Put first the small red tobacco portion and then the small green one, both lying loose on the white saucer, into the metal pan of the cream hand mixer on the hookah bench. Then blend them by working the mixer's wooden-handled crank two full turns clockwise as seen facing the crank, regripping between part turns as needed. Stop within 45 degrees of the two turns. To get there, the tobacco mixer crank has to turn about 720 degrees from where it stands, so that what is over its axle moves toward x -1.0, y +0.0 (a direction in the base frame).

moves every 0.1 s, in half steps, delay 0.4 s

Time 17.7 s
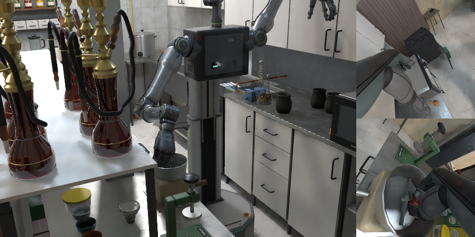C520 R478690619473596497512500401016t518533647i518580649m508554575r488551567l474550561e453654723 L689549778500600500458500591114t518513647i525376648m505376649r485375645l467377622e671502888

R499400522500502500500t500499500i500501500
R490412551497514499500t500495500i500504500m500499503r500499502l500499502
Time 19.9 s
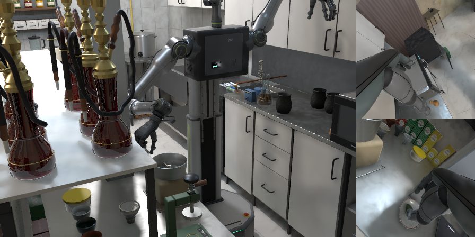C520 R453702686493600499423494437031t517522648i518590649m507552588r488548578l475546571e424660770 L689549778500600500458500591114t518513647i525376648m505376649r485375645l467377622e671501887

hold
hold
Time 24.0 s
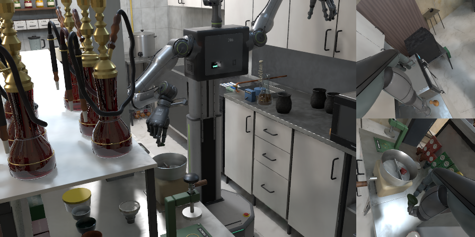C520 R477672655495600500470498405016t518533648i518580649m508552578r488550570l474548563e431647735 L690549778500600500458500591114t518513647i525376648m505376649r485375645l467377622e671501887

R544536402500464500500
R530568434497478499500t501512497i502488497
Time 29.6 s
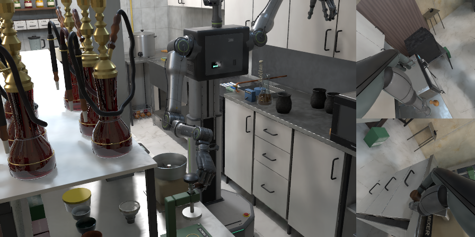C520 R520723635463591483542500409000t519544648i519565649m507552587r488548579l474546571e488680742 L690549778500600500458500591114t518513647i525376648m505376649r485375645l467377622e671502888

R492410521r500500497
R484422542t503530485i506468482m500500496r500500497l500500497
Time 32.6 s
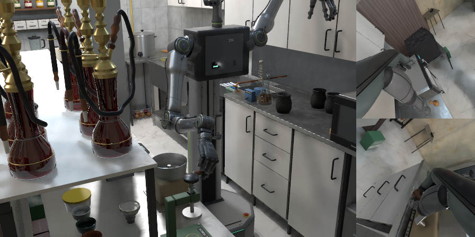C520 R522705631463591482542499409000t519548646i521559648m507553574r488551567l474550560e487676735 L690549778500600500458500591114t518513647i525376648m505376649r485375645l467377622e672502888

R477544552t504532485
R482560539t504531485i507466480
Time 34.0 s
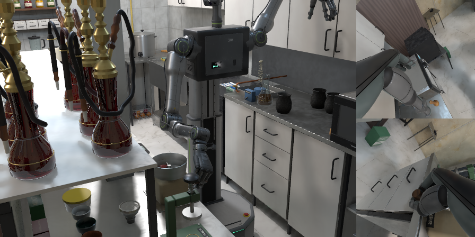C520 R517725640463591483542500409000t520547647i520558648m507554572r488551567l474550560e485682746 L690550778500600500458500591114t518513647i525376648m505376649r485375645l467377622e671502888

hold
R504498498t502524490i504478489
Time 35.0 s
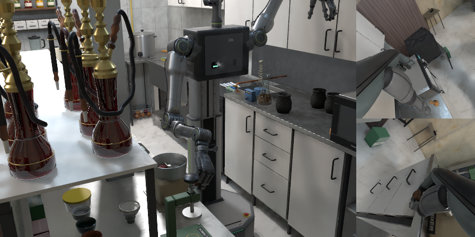C520 R520726639464592483542500409000t519544647i520560648m507554574r488551567l474550560e488682746 L690549778500600500458500591114t518513647i525376648m505376649r485375645l467377622e671502888

R558456531t499488500i498517501m500499507r500498507l501498507
R557446530t499488500i499515501m500500509r500499504
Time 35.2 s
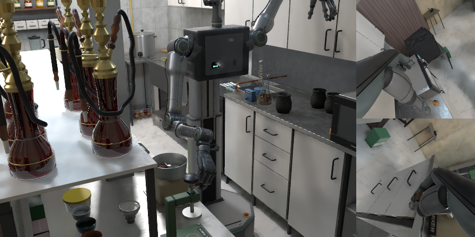C520 R521725640463591483542500409000t520544648i520560648m507554573r488551567l474550560e489682746 L690549778500600500458500591114t518513647i525376648m505376649r485375645l467377622e671502888

R551446526t499488500i499513500r500500502l500500504
R537454519t499490500i499511500m500500506r500500502l500500502
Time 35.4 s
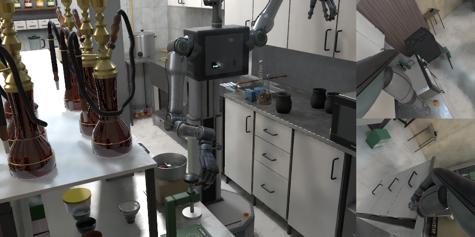C520 R525725641464592483542500409000t520541648i520563648m507553574r488551567l474549561e491683747 L690549778500600500458500591114t518513647i525376648m505376649r485375645l467377622e671502888

R525466513t500494500l500500502
R513480505t500499500m500500502r500500502
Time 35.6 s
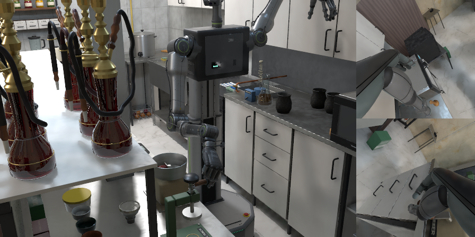C520 R529722643463591483542500409011t519534648i519574649m508552580r488549573l474548565e495684749 L690549778500600500458500591114t518513647i525376648m505376649r485375645l467377622e671502888

R505490502i500501500r500500502
Rr500500502l501499501
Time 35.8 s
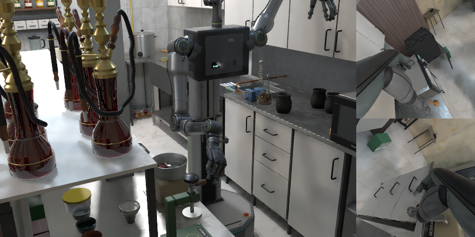C520 R534717646463591483542500409022t518527648i518582649m508552585r488549574l474547568e499684749 L690549778500600500458500591114t518513647i525376648m505376649r485375645l467377622e671502888

Rr500499502
hold
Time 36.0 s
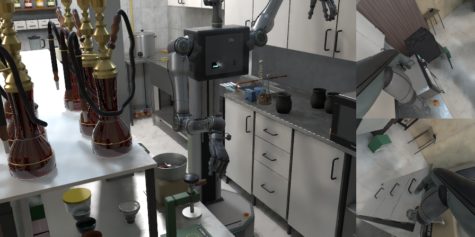C520 R537713647463591483542500409031t518521648i518589649m508552587r488549576l474547569e502684749 L690550778500600500458500591114t518513647i525376648m505376649r485375645l467377622e671502888

hold
hold
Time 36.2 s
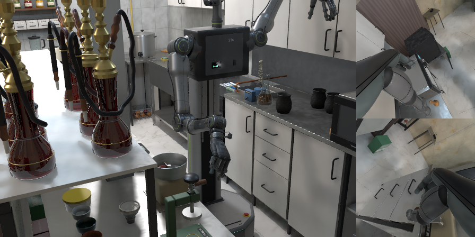C520 R537713647463591483542500409031t518522648i518589649m508552588r488548577l474547570e502684749 L690549778500600500458500591114t518513647i525376648m505376649r485375645l467377622e671502888

hold
hold
R497500499
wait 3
R496498502
hold
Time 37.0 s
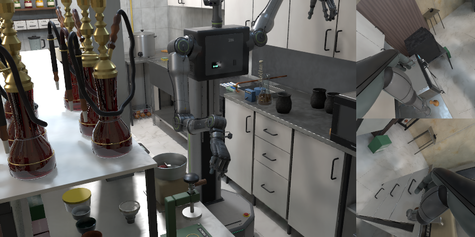C520 R538713647463591483542500409031t518522648i518589649m508552588r488548579l475546571e502684749 L690549778500600500458500591114t518513647i525376648m505376649r485375645l467377622e671502888

hold
hold
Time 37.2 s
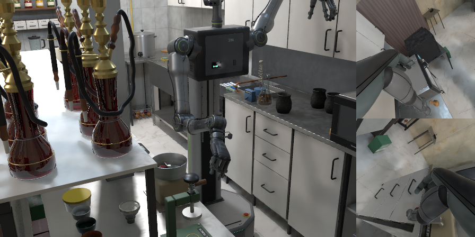C520 R537713647463591483542500409031t518522648i518589649m508552588r488548579l475546571e502684749 L690549778500600500458500591114t518513647i525376648m505376649r485375645l467377622e671502888

hold
hold
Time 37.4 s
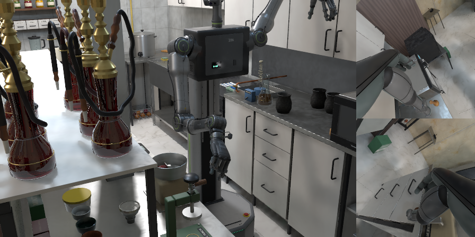C520 R537713647463591483542500409031t518522648i518589649m508552588r488548579l475546571e502684749 L690549778500600500458500591114t518513647i525376648m505376649r485375645l467377622e671502888

hold
hold
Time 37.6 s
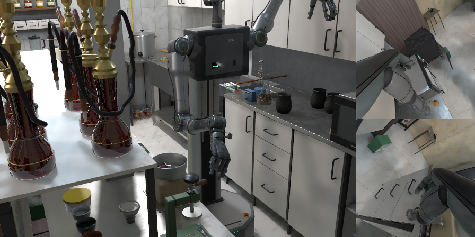C520 R537713647463591483542500409031t518522648i518589649m508552588r488548579l475546571e502684749 L690549778500600500458500591114t518513647i525376648m505376649r485375645l467377622e671502888

hold
hold
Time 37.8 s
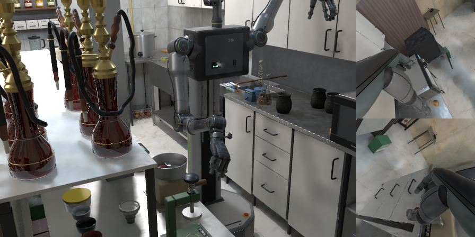C520 R537713647463591483542500409031t518522648i518589649m508552588r488548579l475546571e502684749 L690549778500600500458500591114t518513647i525376648m505376649r485375645l467377622e671502888

done
